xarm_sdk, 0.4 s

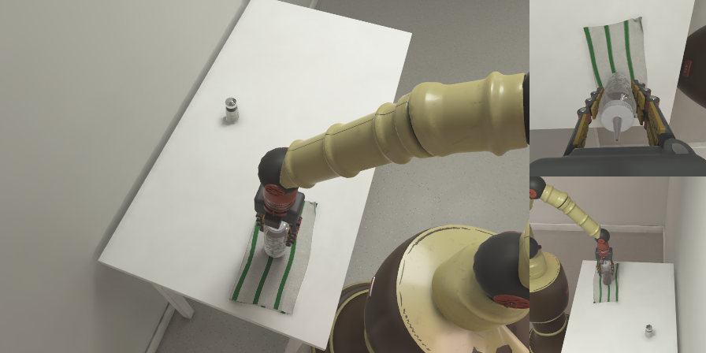R 469 7 1023, 0 0 -100, -100 0 0, 56. Camera 376 341 1900, 17 -46 -87, -94 -35 0
arm.set_servo_cartesian([468.6, 7.4, 1023.0, -179.8, -0.3, -90.1])
arm.set_gripper_position(359)

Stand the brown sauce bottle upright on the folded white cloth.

arm.set_servo_cartesian([466.6, 6.3, 1015.0, -179.7, -0.1, -90.2])
arm.set_gripper_position(293)
